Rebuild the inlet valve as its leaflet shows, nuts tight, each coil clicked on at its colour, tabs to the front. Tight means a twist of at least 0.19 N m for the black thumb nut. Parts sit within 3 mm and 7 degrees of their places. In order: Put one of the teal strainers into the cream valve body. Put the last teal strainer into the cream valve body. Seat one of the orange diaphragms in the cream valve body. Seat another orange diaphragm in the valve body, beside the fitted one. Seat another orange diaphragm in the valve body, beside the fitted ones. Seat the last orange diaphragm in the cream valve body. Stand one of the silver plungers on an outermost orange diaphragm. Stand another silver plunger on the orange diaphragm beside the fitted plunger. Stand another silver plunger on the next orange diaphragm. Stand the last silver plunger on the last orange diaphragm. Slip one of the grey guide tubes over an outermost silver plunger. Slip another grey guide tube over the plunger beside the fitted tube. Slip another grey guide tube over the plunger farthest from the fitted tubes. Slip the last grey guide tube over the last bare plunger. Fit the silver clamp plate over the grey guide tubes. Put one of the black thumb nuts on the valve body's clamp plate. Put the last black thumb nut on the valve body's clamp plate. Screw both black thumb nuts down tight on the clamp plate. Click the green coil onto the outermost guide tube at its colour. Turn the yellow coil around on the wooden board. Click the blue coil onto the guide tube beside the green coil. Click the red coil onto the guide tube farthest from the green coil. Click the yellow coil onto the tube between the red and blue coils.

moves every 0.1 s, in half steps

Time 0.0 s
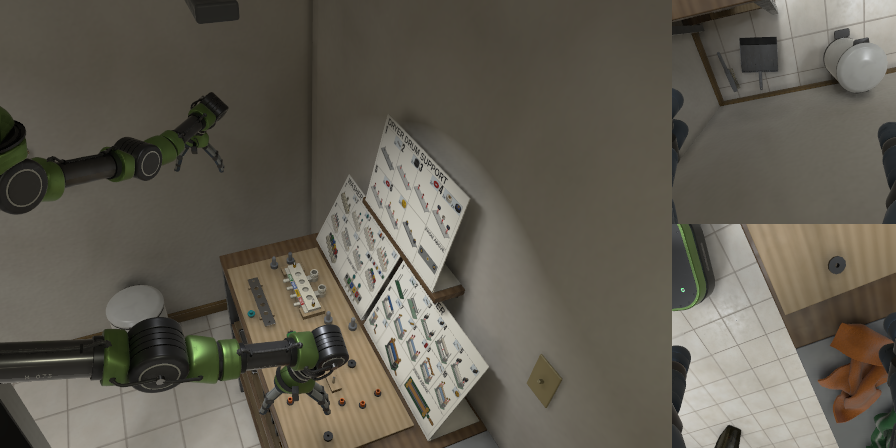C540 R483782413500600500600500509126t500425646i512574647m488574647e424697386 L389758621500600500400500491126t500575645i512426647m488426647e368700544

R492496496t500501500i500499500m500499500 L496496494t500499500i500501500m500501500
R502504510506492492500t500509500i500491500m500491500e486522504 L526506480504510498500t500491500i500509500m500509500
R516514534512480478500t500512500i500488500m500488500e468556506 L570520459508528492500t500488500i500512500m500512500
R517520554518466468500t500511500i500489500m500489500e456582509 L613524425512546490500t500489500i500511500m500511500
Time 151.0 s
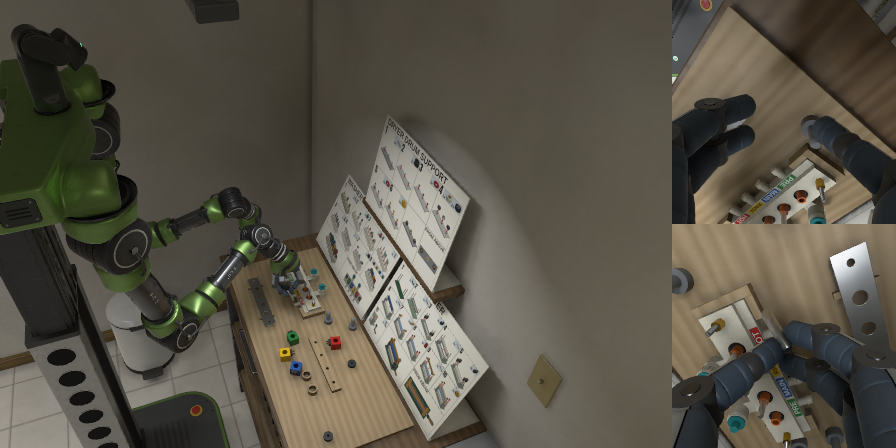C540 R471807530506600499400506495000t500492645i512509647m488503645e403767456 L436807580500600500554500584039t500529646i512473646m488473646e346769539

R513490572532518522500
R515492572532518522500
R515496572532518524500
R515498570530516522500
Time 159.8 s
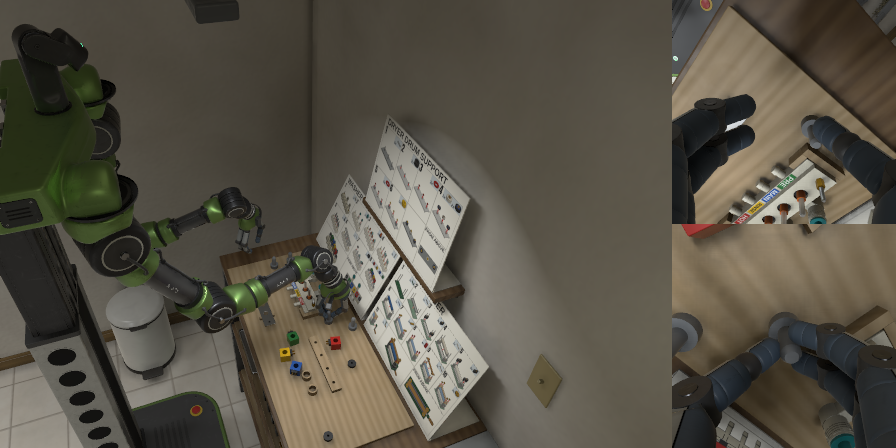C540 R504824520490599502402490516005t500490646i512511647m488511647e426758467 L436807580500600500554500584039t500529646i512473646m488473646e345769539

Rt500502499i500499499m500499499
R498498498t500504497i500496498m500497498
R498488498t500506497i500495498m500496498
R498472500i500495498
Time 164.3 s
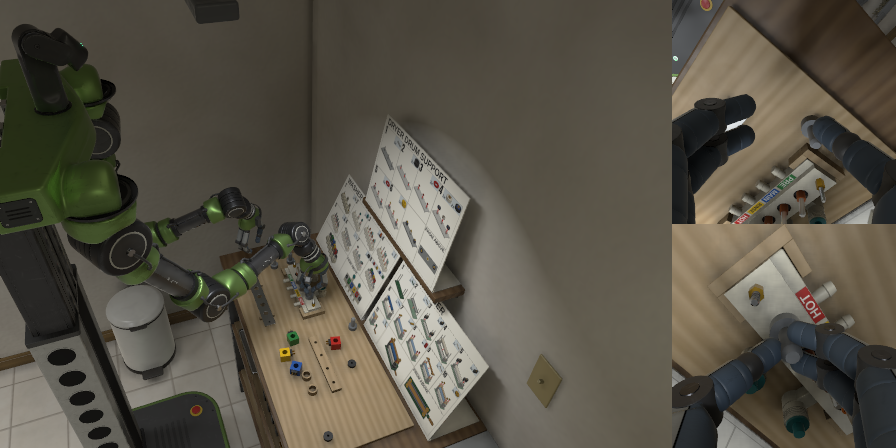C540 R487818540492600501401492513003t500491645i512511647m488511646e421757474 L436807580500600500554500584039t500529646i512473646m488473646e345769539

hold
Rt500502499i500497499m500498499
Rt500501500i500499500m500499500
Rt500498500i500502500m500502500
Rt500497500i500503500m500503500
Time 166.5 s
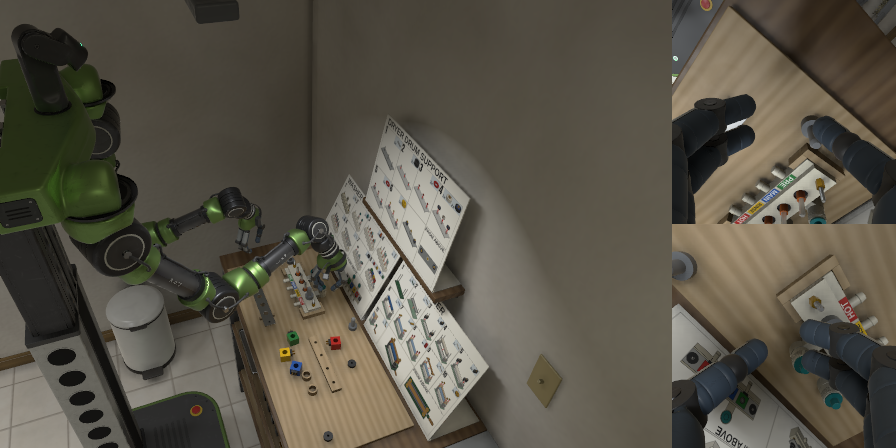C540 R503805529490600501401490514022t500480646i512519647m488519646e428755472 L436807580501600500554500584039t500529646i512473646m488473646e345769539

R601526425500502500500
R591534431
R575542443502502500500
R550546461
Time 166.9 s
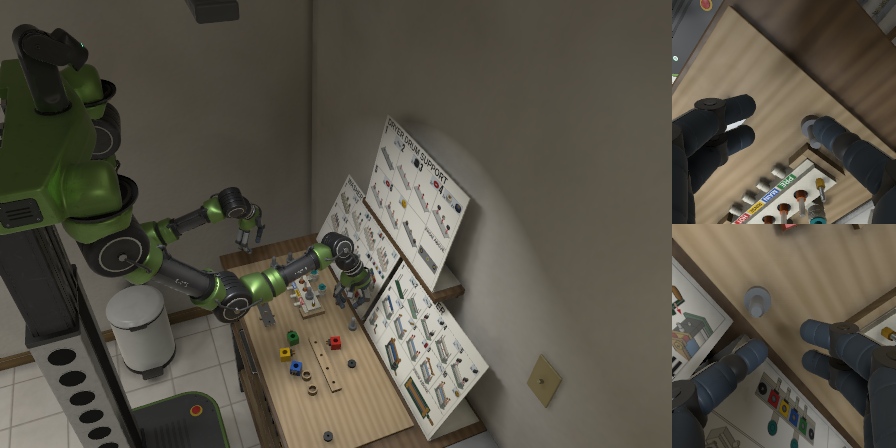C540 R520811518489599501402489515022t500480646i512519647m488519646e437751470 L436807580500600500554500584039t500529646i512473646m488473646e345769539

R528542476
R508530490
R500516496
hold
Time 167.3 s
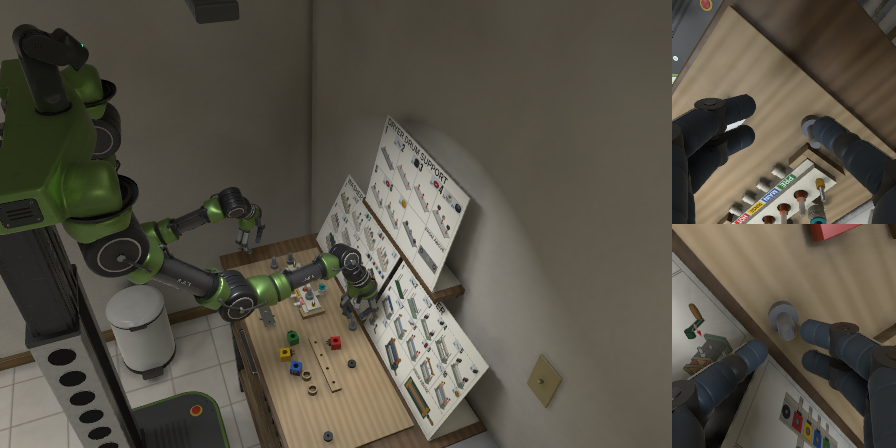C540 R523817515489599502402489515022t500480646i512519647m488519646e440750469 L436807580500600500554500584039t500529646i512473646m488473646e345769539

hold
hold
R498504498
R498512498t500505500i500495500m500496500
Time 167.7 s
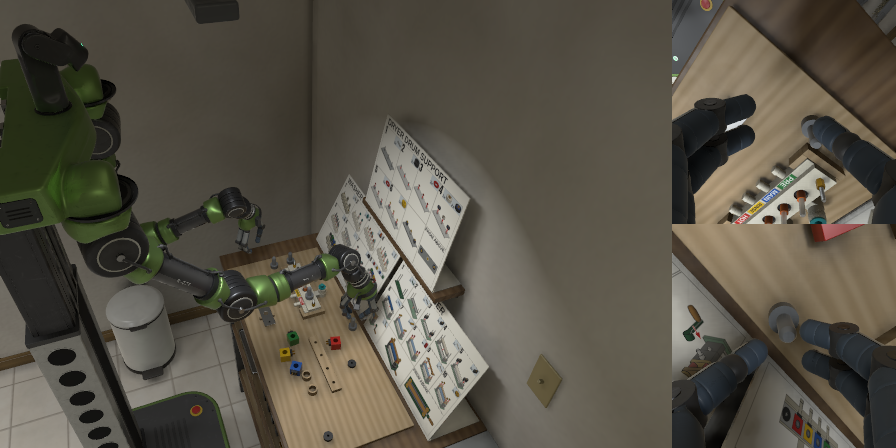C540 R523818515490599502402490515022t500480646i512519647m488519646e440750469 L436807580500600500554500584039t500529646i512473646m488473646e345769539

R498522496t500506500m500495500
R498528498t500506500i500495500
R498526498t500506500i500494500m500495500
R498520498t500506500i500495500m500495500
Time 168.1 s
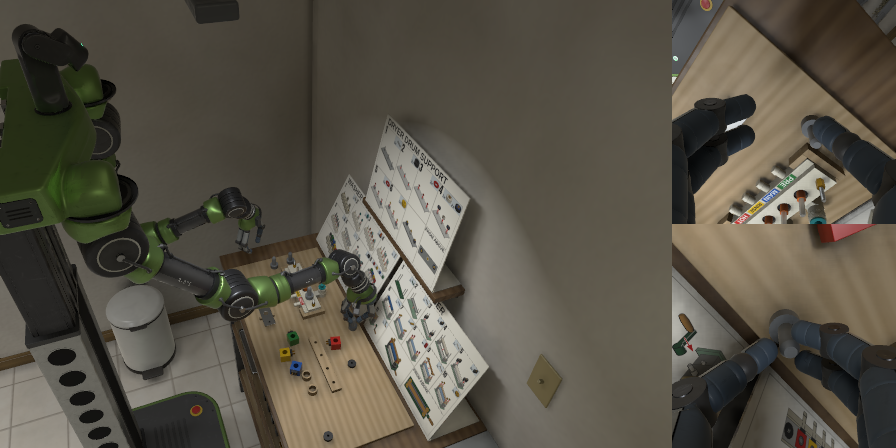C540 R523823514490599502402490515008t500488646i512513647m488513647e440750470 L436807580500600500554500584039t500529646i512473646m488473646e345769539

Rt500506500i500494500m500495500
Ri500497500m500495500
Rt500503499i500497499m500498499
Rt500505497i500495498m500496498
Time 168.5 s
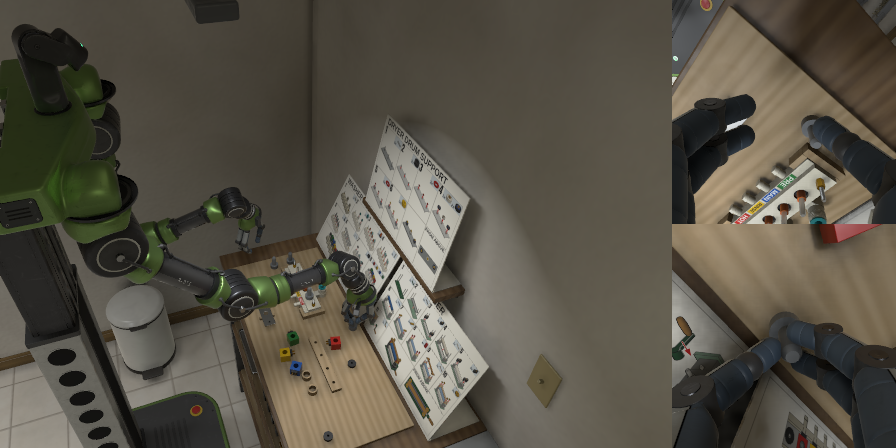C540 R523824514490599502402490515003t500490646i512510647m488511647e440749470 L436807580500600500554500584039t500529646i512473646m488473646e345769539

R498490500
R498474502t500507497i500494498m500494498
R490450510t500505498i500496498
R478432520t500504499i500497499m500495499
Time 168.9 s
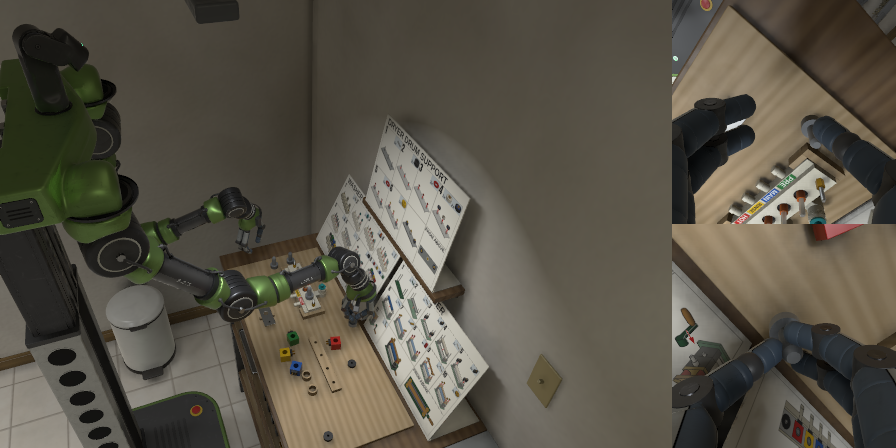C540 R523819515490599502402490515002t500491645i512508646m488511647e440750469 L436807580500600500554500584039t500529646i512473646m488473646e345769539

R458422536
R437422549t500505498m500495498
R421434561498498500500t500506498i500497499m500494498
R413446569
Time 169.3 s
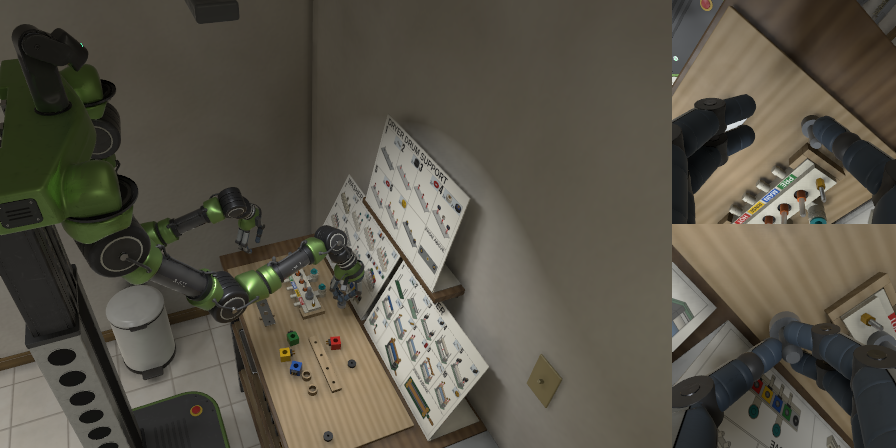C540 R512806524491600501402490515002t500491646i512509647m488511647e434753471 L436807580500600500554500584039t500529646i512473646m488473646e345769539

R409458577500498502500
R407462581
R407466583m500494497
R409472579t500504498i500498499m500495498
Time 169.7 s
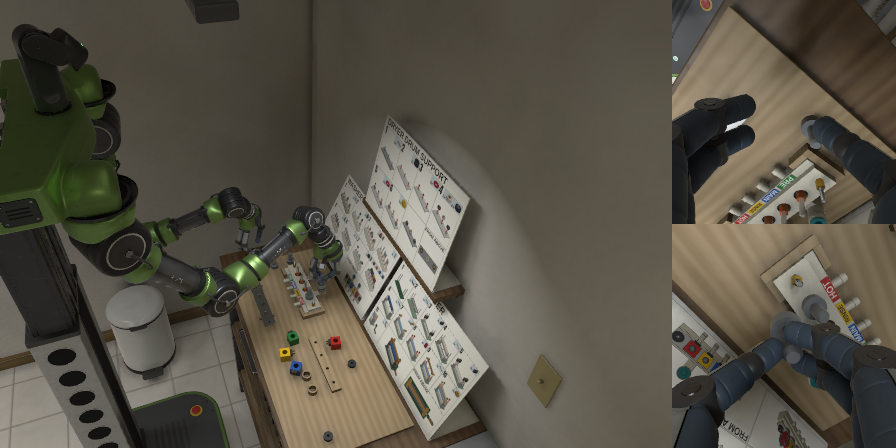C540 R495800539490600502401490514001t500492646i512509647m488511647e427754476 L436807580500600500554500584039t500529646i512473646m488473646e345769539

R419484569500498500500
R433502555
R456528535
R476548518
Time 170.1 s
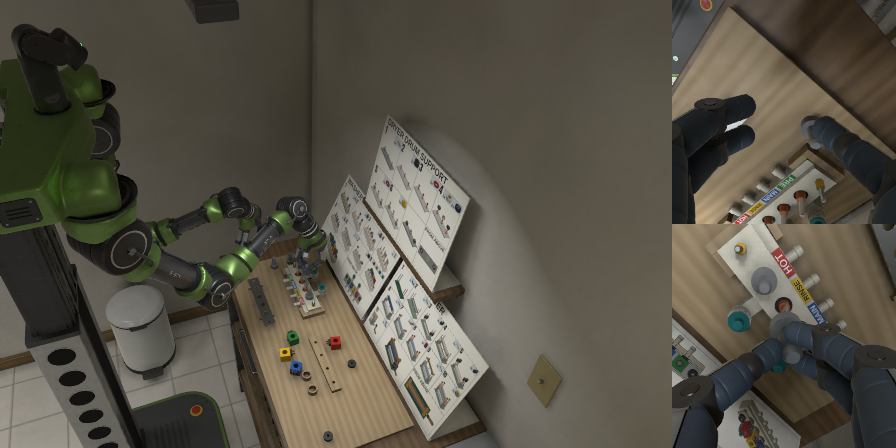C540 R485801548490600501401490513002t500491645i512509647m488511647e423754480 L435807580501600500554500584039t500529646i512473646m488473646e345769539

R490552504
R496542498
R496524496
hold
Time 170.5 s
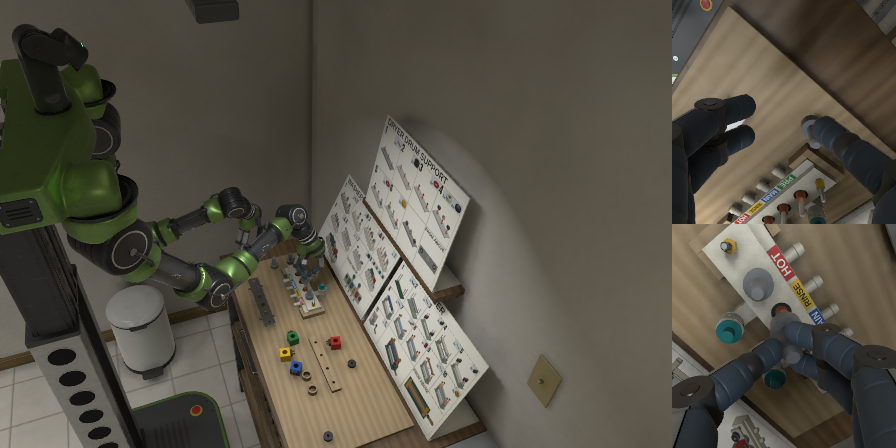C540 R484808549490599501401490513002t500491645i512509647m488511647e422754480 L436807580500600500554500584039t500529646i512473646m488473646e345769539

hold
hold
hold
R500502498
R500504496502500498500
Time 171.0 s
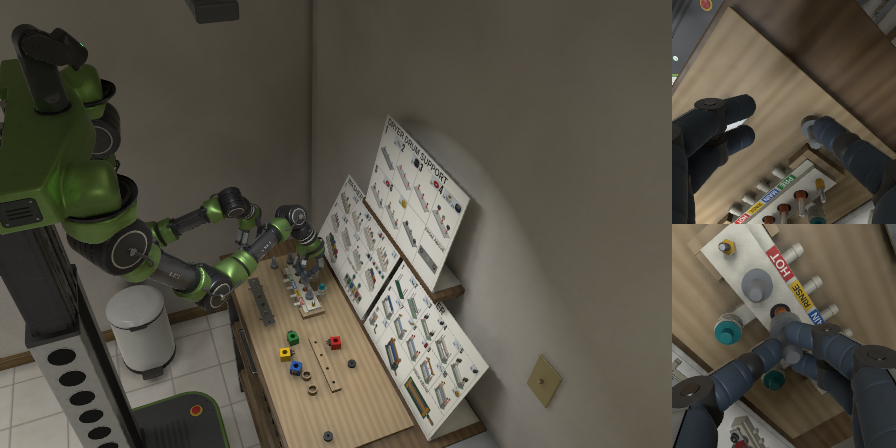C540 R484808549490599501401490513002t500491645i512509647m488511647e422754480 L436807580500600500554500584039t500529646i512473646m488473646e345769539

R500508496
R498512496502500498500
R498518498
R498526500
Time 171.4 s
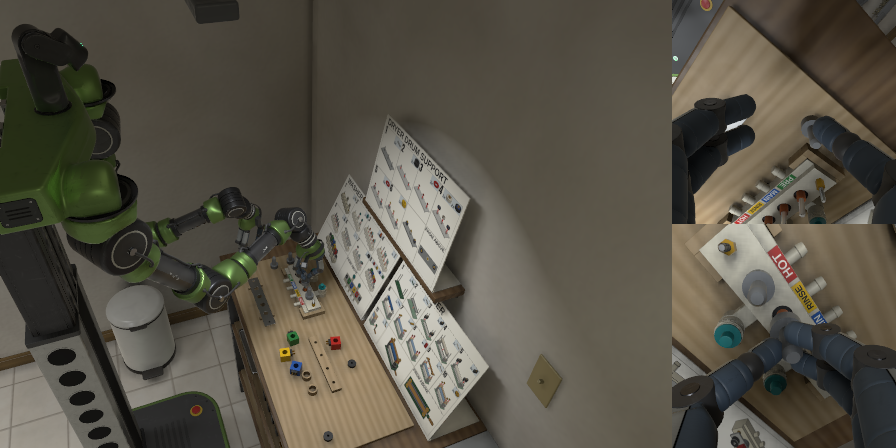C540 R484811548491600502401491513002t500491645i512509647m488511647e421755479 L436807580500600500554500584039t500529646i512473646m488473646e345769539

R498524500
R498518500
R498510498
hold
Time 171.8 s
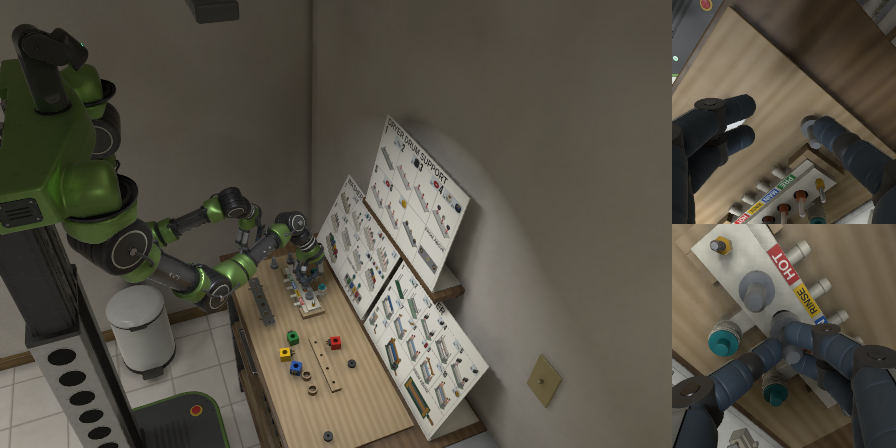C540 R484815549491600502401491513002t500491645i512509647m488511647e421755479 L436807580500600500554500584039t500529646i512473646m488473646e345769539

hold
hold
R500500496502500500500
hold
R498504496502500498500
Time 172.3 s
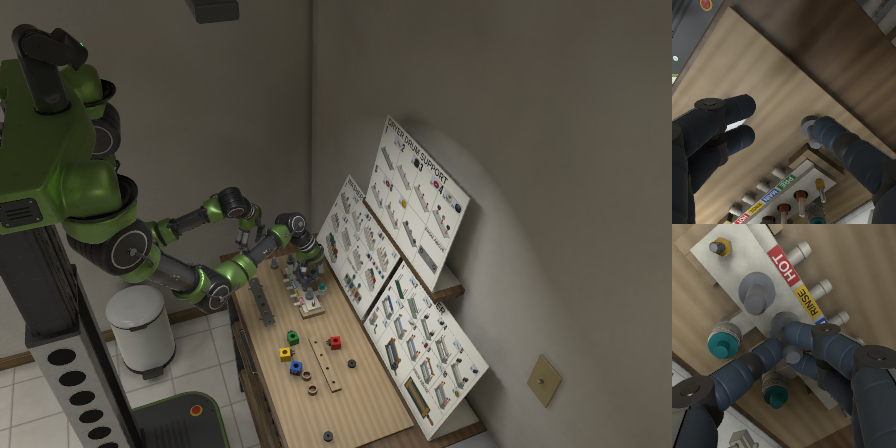C540 R484815548491600503401491513002t500491645i512509647m488511647e421755479 L436807580500600500554500584039t500529646i512473646m488473646e345769539

R498508498502500498500
R498510498
R498510498
hold
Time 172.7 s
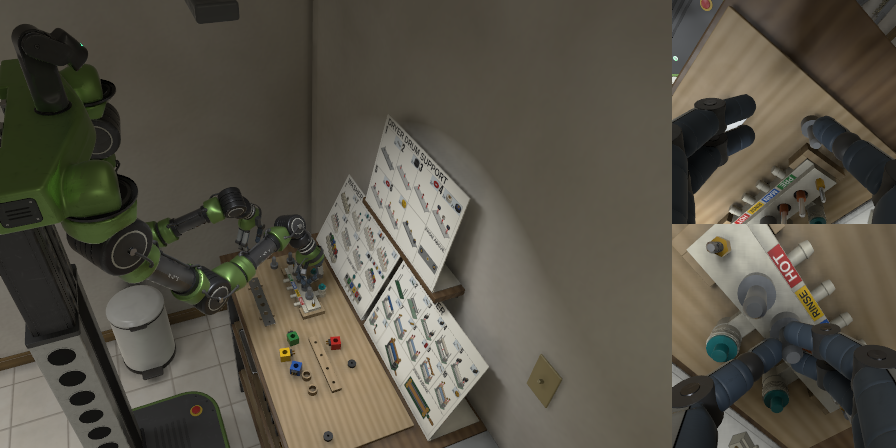C540 R484817548492600504401491513002t500491645i512509647m488511647e421755478 L436807580500600500554500584039t500529646i512473646m488473646e345769539

hold
R498500498
hold
hold
Rt500502500i500499500m500497499
